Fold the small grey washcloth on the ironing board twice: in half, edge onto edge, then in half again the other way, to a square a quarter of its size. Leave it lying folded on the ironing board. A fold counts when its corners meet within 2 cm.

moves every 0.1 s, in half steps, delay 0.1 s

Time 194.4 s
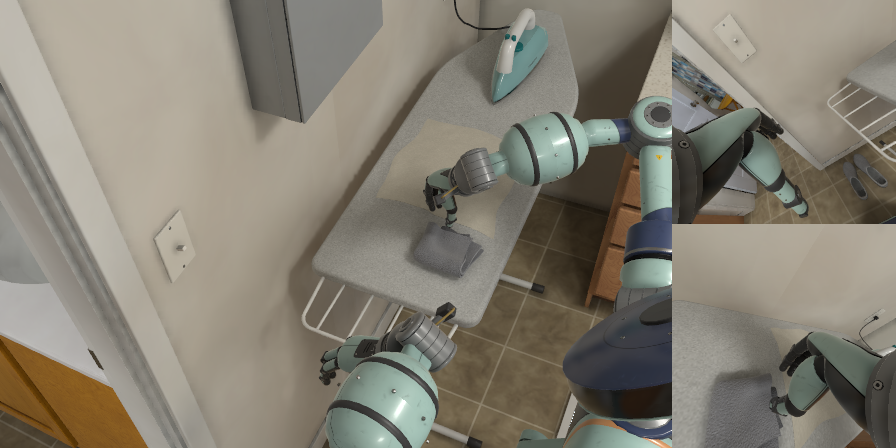C548 R528788510502600497462504592042t515518624i521575626m504576625r487576622e622729500 L486761401499600500589501454096t515512623i521394624m504394625r487393622e476713313

R523500492504538500500e458476499
R521500493504538500500
R519500494503536501500
R519500494502536499500
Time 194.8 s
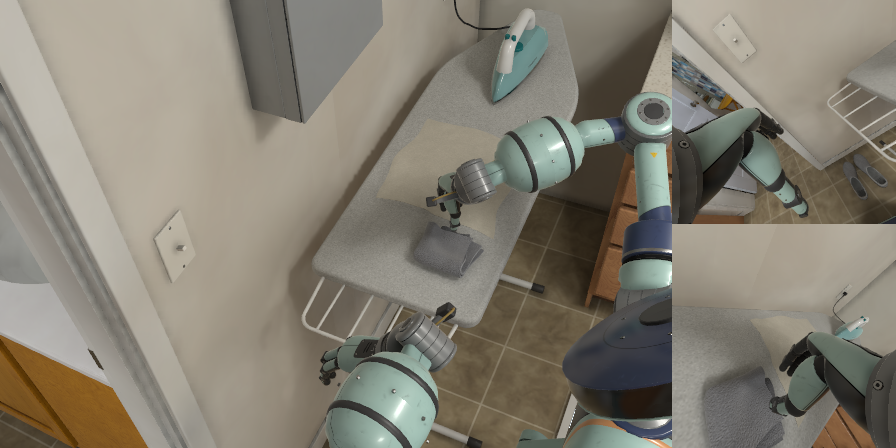C548 R532788509500600499488501599042t515518624i521575626m504576625r487576622e619727500 L486761401499600500589501454096t515512623i521394624m504394625r487393622e476713313

R519502494500536500500
R521506493500538500500
R519508494500538500500
R515510493500536500500
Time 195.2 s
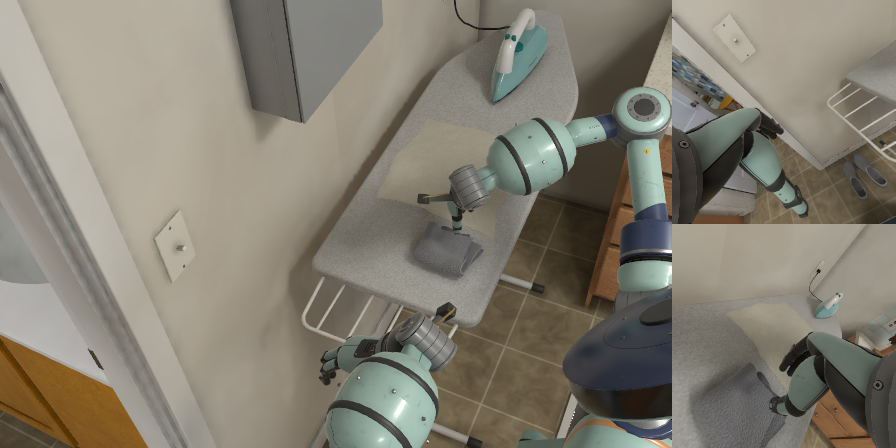C548 R536789508500600499516501599042t515518624i521575626m504576625r487576622e615723499 L486761401499600500589501454096t515512623i521394624m504394625r487393622e476713313

R511510495500534500500
R511508495500530500500
R507504497500522500500
R505502498500514500500
